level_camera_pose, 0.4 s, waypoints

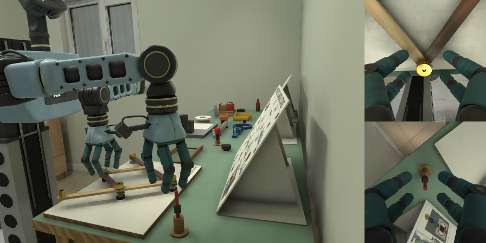R -42 212 485, 0 100 0, -54 0 84, 35, tips 19 -26 131, 19 26 131, -19 26 131, -19 -27 131. L -252 282 751, 2 100 0, -43 0 -90, 47, tips 18 33 131, 19 -31 131, -19 -31 131, -19 31 130. Base. Camera 326, -1 20 98, 100 5 0
R490553371500600500446500584035t500500500i500500500m500500500r500500500 L437570438502600500457500410047t500500500i500500500m500500500r500500500 B500500500

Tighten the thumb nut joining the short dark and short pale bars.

L439571437501600500462500407037t500495501i500506500m500507500r500494500
